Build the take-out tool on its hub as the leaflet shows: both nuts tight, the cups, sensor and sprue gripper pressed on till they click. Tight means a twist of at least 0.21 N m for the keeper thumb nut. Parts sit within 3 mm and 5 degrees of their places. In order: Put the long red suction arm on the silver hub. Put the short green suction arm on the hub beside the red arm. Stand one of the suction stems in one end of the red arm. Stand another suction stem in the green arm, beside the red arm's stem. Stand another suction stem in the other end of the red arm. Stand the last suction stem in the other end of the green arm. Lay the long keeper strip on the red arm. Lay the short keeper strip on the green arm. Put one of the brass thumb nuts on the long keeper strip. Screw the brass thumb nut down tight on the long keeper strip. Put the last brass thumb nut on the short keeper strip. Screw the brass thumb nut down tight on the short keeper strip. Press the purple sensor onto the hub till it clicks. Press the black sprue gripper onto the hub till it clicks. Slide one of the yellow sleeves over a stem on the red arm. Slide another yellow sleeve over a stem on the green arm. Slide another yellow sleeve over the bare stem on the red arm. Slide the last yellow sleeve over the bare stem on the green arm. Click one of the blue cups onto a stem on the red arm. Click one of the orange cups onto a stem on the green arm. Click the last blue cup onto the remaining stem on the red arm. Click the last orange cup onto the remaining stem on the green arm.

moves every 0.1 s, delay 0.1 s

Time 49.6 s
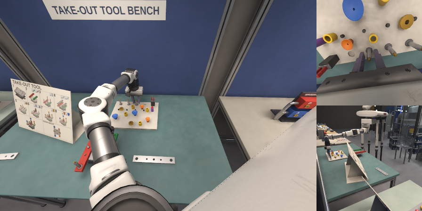C544 R459649410500600500400500504028e441577322

hold
hold
hold
R499491500
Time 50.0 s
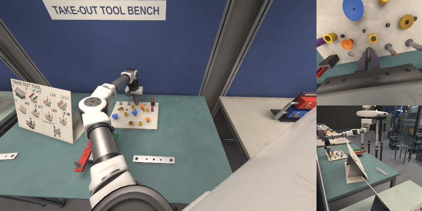C544 R459649410500600500400500504011e441577322

R499476500
R498464492
R497460479
R493464466
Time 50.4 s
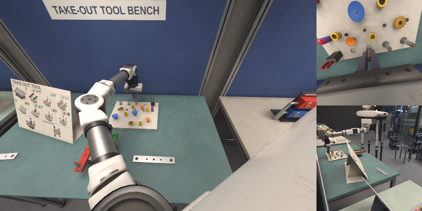C544 R459640409500600500400500504011e439572320

R491472457
R491480452
R491484449
R490487448
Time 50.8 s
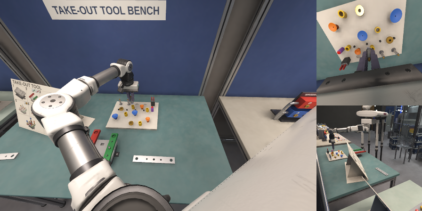C544 R455627392500600501400500504011e424562306

R489490448
R490492448
R490494447
R490496447
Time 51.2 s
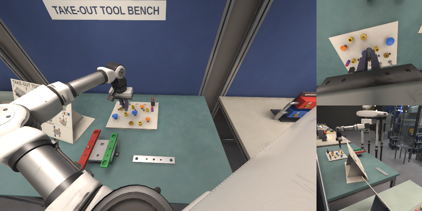C544 R450622370500600501400500504011e412555287

R490497446
R490498447
R490500447
R490501447
